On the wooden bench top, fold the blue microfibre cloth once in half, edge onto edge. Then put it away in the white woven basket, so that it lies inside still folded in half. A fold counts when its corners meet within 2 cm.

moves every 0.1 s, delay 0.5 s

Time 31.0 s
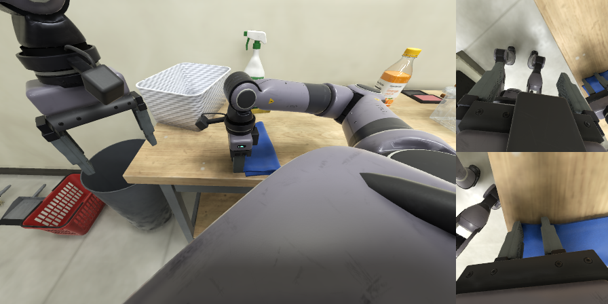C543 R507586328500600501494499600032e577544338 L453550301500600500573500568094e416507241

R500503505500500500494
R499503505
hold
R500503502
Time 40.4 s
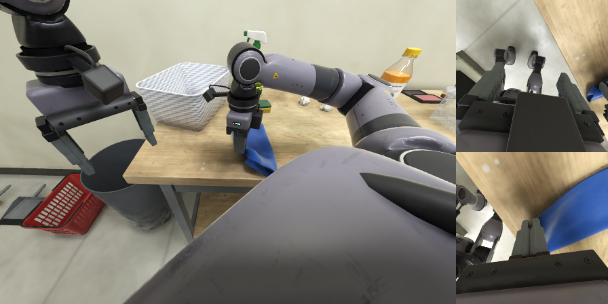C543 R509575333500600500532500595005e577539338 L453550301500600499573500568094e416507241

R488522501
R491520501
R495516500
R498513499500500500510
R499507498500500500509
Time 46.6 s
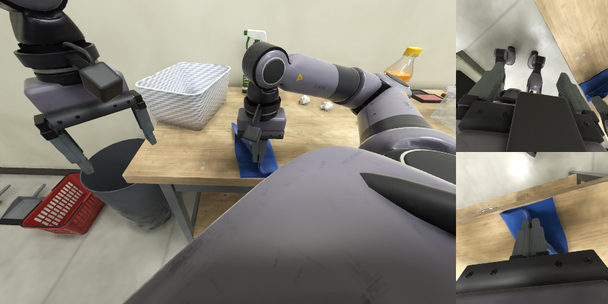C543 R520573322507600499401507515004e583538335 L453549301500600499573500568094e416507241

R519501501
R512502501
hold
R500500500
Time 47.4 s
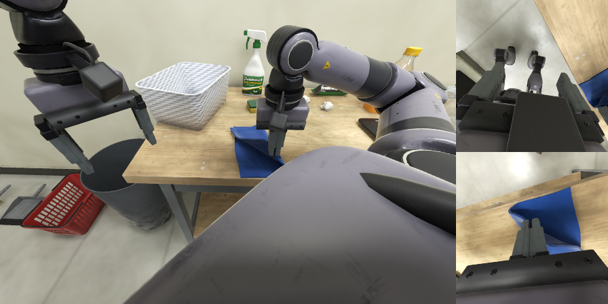C543 R529568323507600499401507515004e593535329 L453549301500600499573500568094e416507241

R482514499
R479517498e481503513
R480517496
R483517494500499501500
R485517494500497502500
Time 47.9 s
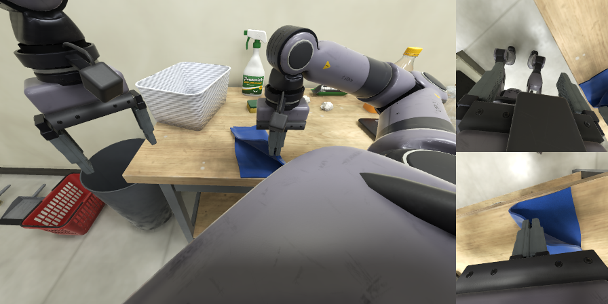C543 R528569323507600499401507515004e592536330 L453549301500600500573500568094e416507241

R488516494501493505500
R491513494501490507500
R495508496500492505500
hold
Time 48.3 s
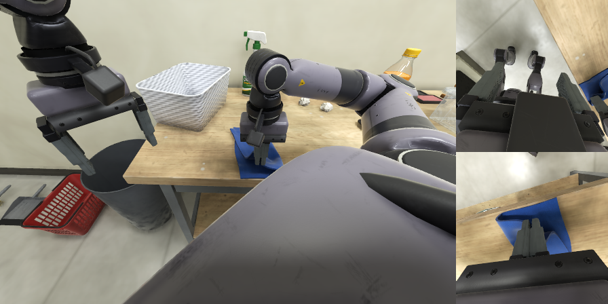C543 R520577321507600499401507514004e584539335 L453550301500600500573500568094e416508241

R500500500
hold
R501500500
R502504500
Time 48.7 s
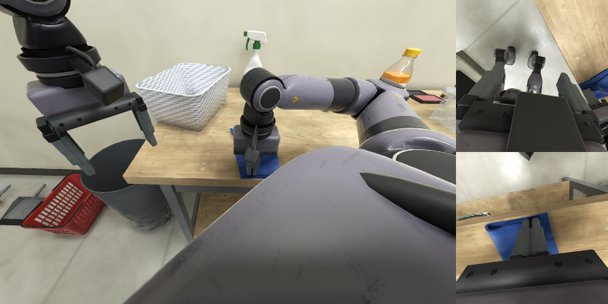C543 R516583319500600500400500504004e584540335 L453550301500600499573500568094e416507241

R503507500
R504508500
R504507501500500500510
R501504500
R497502500500500500520
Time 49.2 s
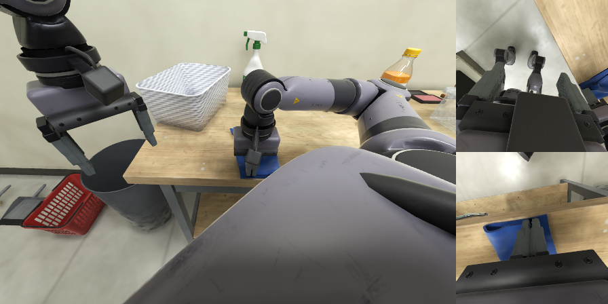C543 R516583319500600500400500503004e585540334 L453550301500600499573500568094e416507241

R494502500
R493501500500500500530
R494501500
R495501501
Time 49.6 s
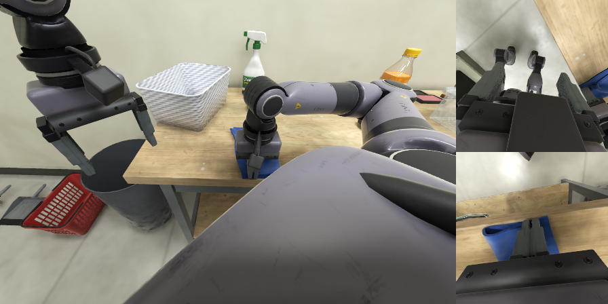C543 R517586320500600500400500503004e586540333 L453550301500600500573500568094e416507241

R496501501
R497499500
R496489501
R495478502500503501500
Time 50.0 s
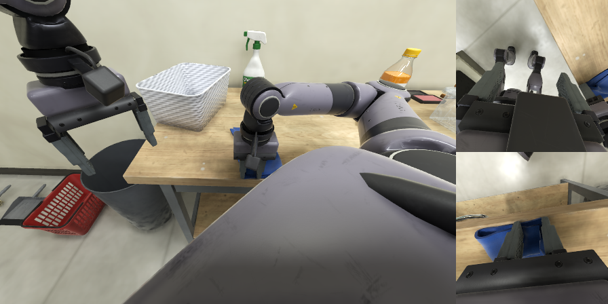C543 R515586319501600500400501503034e583541335 L453550301500600499573500568094e416507241

R498476504500520501500
R502480507500539501500
R504483509500549500500
R505484509500550500500
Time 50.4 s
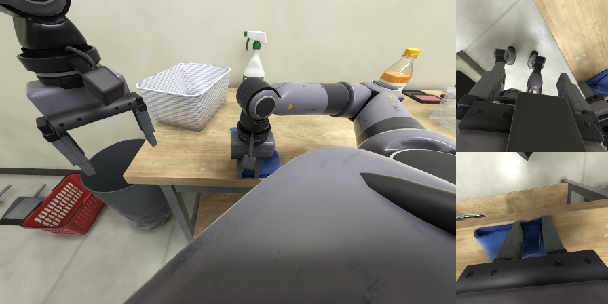C543 R514585320501600500400501503034e582541336 L453550301500600499573500568094e416507241

R505484509501550500500
R505484510501550501500e504492498
R505484510501550501500e504492498
R505485509501547500500e503493498 Le501499500
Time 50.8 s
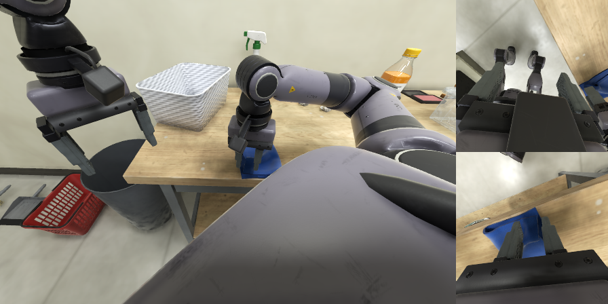C543 R514576322500600500408500540034e581539336 L453550301500600499573500568094e416507241

R503491505500529500500
R501497502500511500500
hold
hold
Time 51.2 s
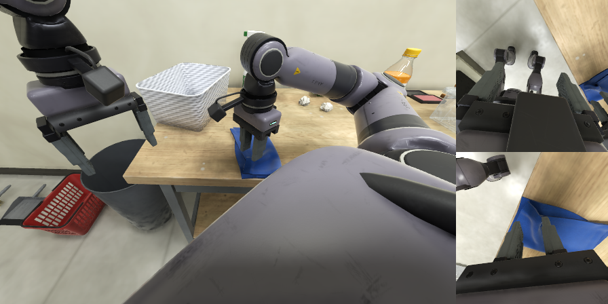C543 R516569326500600500460500592034e583537336 L453550301500600499573500568094e416508241

R495502513499481499496
R491505527498462498500
R489507533498455497500
R490506533498455497500
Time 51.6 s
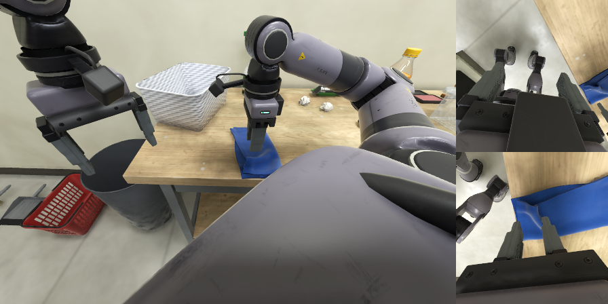C543 R517565328500600500495500600034e583535335 L453550301500600499573500568094e416507241

R490506533498454497500e485501507
R490506533498454497500e487497506
R490506532498455498500e487496506
R490507533498456498500e486494505 Le501500500
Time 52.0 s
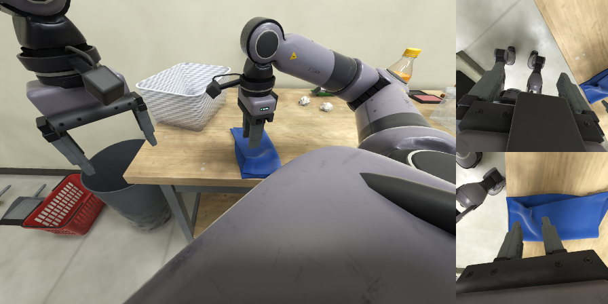C543 R515567335502600499461502592030e580537337 L453550301500600499573500568094e416507241

R490510533499465498500
R489512534499474498500
R488515534499482499500
R489516531500488500500
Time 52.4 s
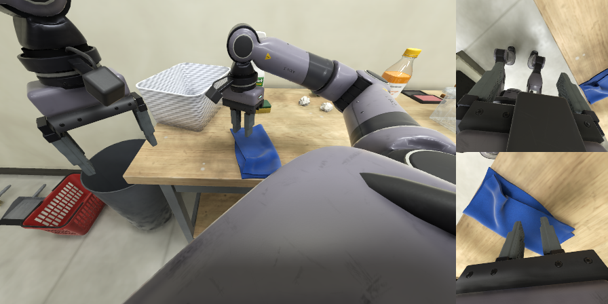C543 R511570349506600498412506547030e573537340 L453550301500600499573500568094e416507241

R494511520
R498504507501498500500
hold
hold
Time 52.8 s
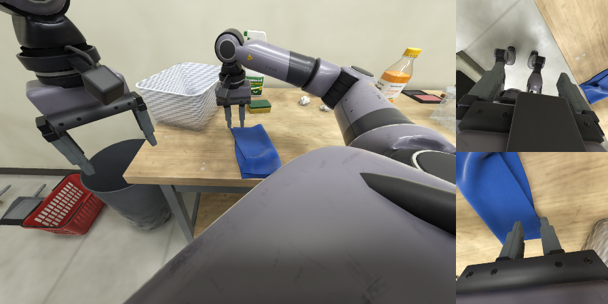C543 R506574364509600499400509502030e566537342 L453550301500600499573500568094e416507241

R500509498
R501518496
R501520496
R500515498500500500490
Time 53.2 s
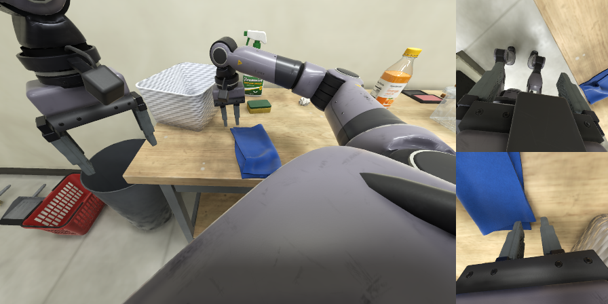C543 R504578371509600500401509494030e563537343 L453550301500600500573500568094e416507241

R502508499
R504502500500500500480
R505499501
R505499501499500501481
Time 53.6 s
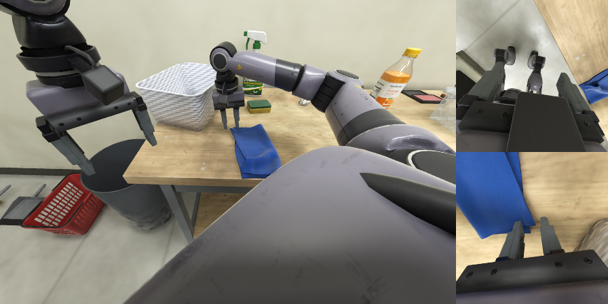C543 R505583369509600501401509494030e565539342 L453550301500600499573500568094e416507241

R505500500
R504501500500500500500
R503501500
hold
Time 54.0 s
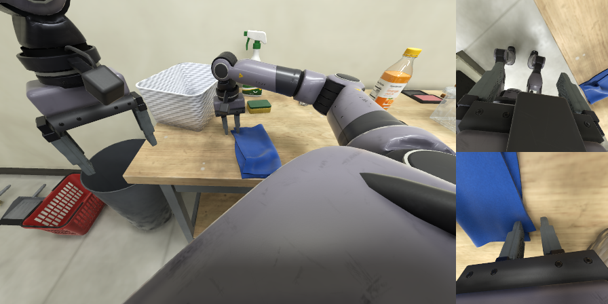C543 R506585369509600501401509494009e566540342 L453550301500600499573500568094e416507241

hold
hold
hold
R503493502
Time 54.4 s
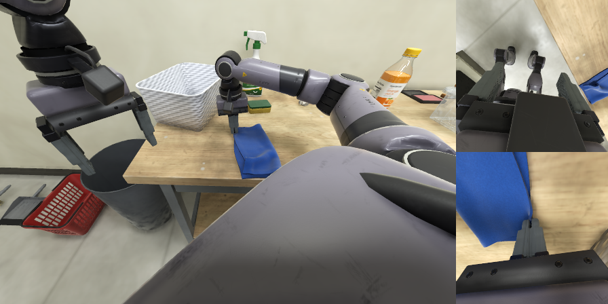C543 R507585369508600501401508494003e568540342 L453550301500600499573500568094e416507241

R506485503
R508482506
R510485508
R511487511
R511489511
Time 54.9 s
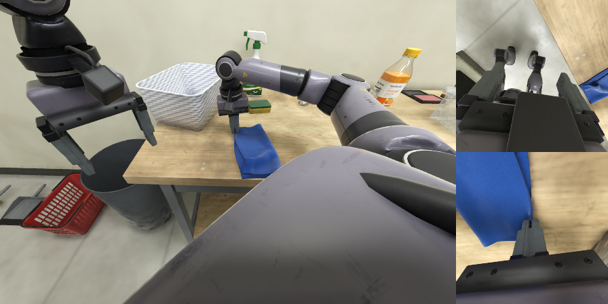C543 R508584369509600501401509494003e568540342 L453550301500600499573500568094e416507241

R506493507
hold
R500500500
hold
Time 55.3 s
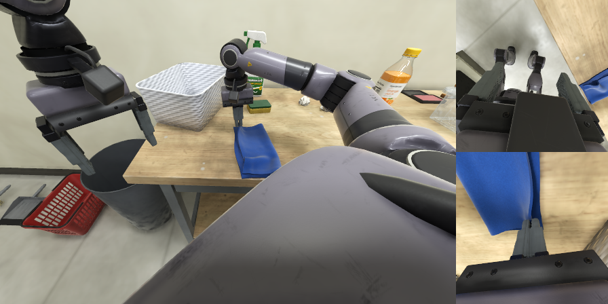C543 R512577373508600500401508494003e570537341 L453550301500600499573500568094e416507241

R499502500
R495510501
R491519501
R491521501
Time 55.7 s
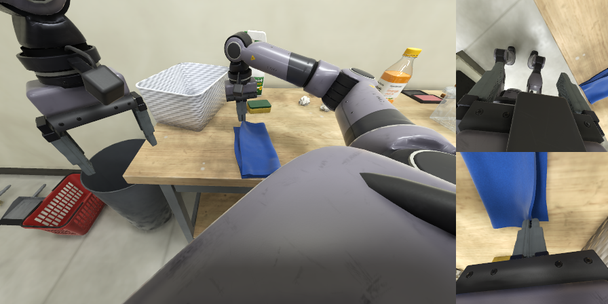C543 R514576374508600501401509494003e570537341 L453550301500600499573500568094e416507241

R494517500500500500513
R494510500
R494504500500500500527
R493500499
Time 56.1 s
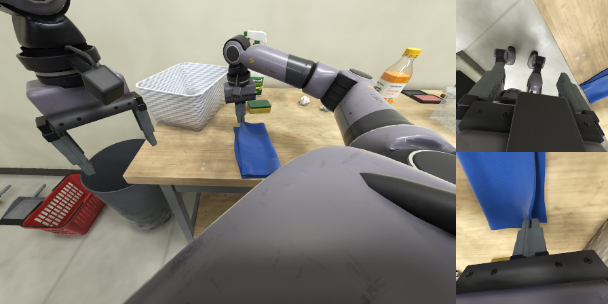C543 R512580375509600501401509494003e569538341 L453550301500600499573500568094e416507241

R493497498
R496485496500501500500
R503473490500503500500
R513471477501508501500
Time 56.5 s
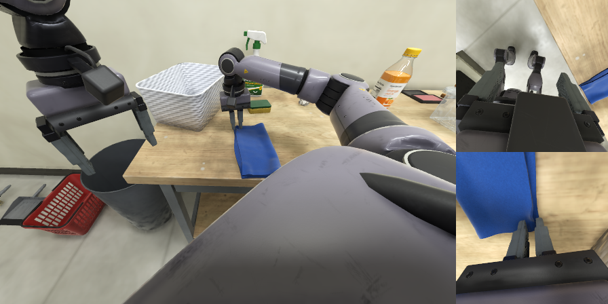C543 R509584375509600500401509494030e567540342 L453550301500600499573500568094e416507241

R521476464501514501522
R520483460501525501500e529494489
R514488461502536502500e523493490
R509492462502545503500
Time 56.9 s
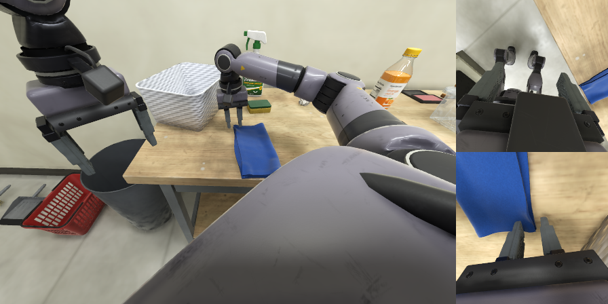C543 R508579373509600500400509496030e566538342 L453550301500600499573500568094e416507241

R507495461502550503500
R506495461502552503500
R506495461502551503500
R506494461502551504500
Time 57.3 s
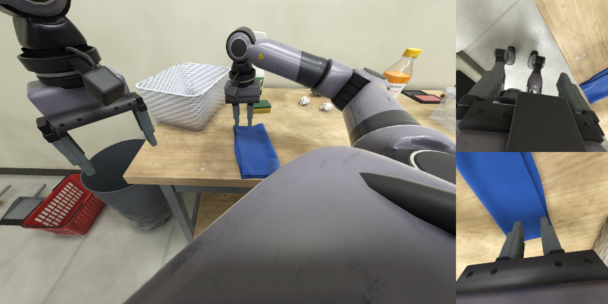C543 R515571357507600500405506530030e577536338 L453550301500600499573500568094e416507241

R505495464502549503500
R503497478501531502500
hold
R500500499
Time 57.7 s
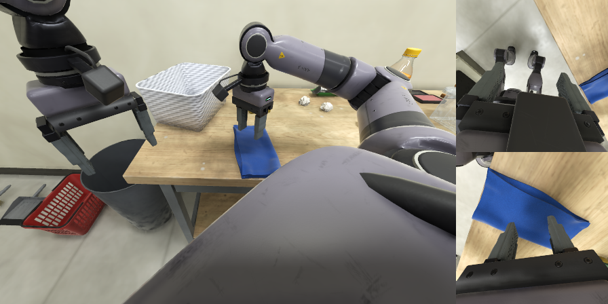C543 R517568340503600500450502586052e583535335 L453550301501600499573500568094e416507241

R500500500499500500500
R500503499499500501500
R499518497499500507500
R499533495499500512500
